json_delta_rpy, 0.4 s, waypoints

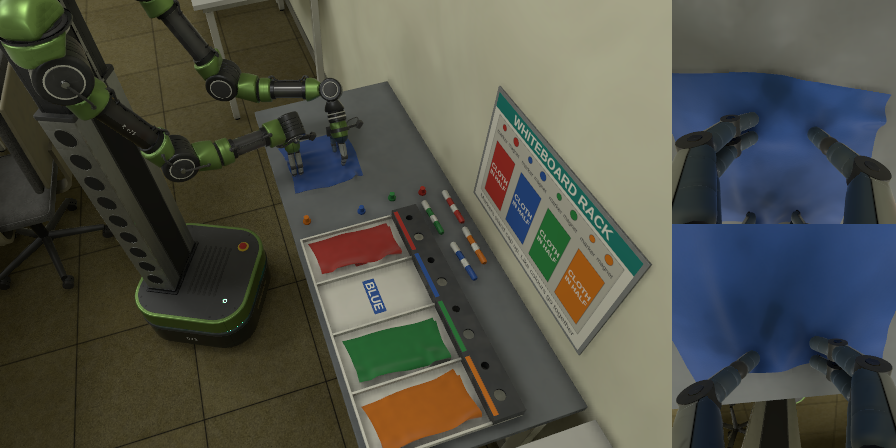R 442 144 11, 1 -1 -100, 43 -90 1, 54, tips 0 -36 145, 12 36 147, -12 36 147. L 591 209 11, 0 1 -100, 42 -91 -1, 53, tips 0 35 145, 12 -35 146, -12 -36 146. Base. Camera 847 -1030 1227, -14 60 -78, 99 16 -6

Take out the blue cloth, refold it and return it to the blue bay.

{"right": {"position": {"x": 1.9, "y": 0.9, "z": 3.0}, "rotation": {"roll": -0.1, "pitch": 0.2, "yaw": -0.1}, "grip": 0.44, "thumb": {"thumb_x": 0.0, "thumb_y": -1.2, "thumb_z": 0.2}, "index": {"index_x": 0.0, "index_y": 0.0, "index_z": 0.1}, "middle": {"middle_x": 0.0, "middle_y": 0.4, "middle_z": 0.1}}, "left": {"position": {"x": -0.4, "y": 1.5, "z": 3.8}, "rotation": {"roll": 0.1, "pitch": 0.8, "yaw": 0.1}, "grip": 0.44, "thumb": {"thumb_x": 0.0, "thumb_y": 2.1, "thumb_z": 0.4}, "index": {"index_x": 0.0, "index_y": 0.4, "index_z": 0.0}, "middle": {"middle_x": 0.0, "middle_y": 0.0, "middle_z": 0.4}}, "base": {"forward": -0.7, "left": -0.1, "turn_left": 0.0}}
